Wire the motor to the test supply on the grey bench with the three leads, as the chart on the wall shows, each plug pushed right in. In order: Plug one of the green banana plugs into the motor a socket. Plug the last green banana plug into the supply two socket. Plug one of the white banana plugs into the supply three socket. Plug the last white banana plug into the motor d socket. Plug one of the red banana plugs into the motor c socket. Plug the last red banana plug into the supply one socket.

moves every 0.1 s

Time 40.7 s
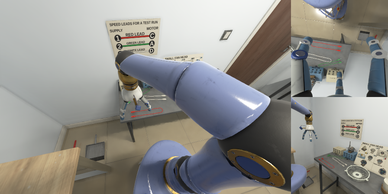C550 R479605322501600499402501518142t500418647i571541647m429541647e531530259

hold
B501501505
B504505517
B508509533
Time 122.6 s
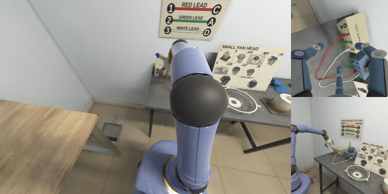C550 R534598395499582558587472541089t500447647i545526646m455526647e518535278

hold
hold
hold
hold
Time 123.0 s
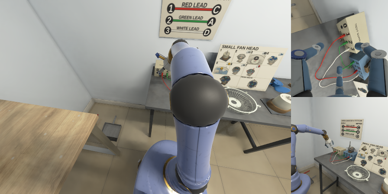C550 R534598395499582558587472541089t500447647i545526646m455526647e518535278

done
